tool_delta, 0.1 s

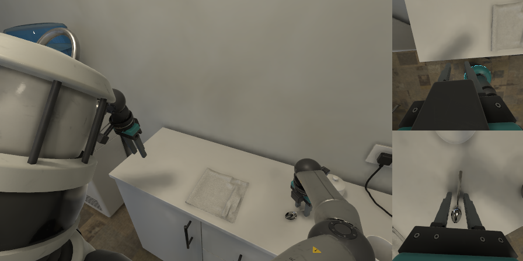R 355 657 419, 23 97 9, 39 0 -92, 29. L -224 470 537, 8 98 17, 88 1 -47, 34. Camera 676, -2 58 81, 100 4 0

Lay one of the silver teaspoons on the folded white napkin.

R499500504 L500500500
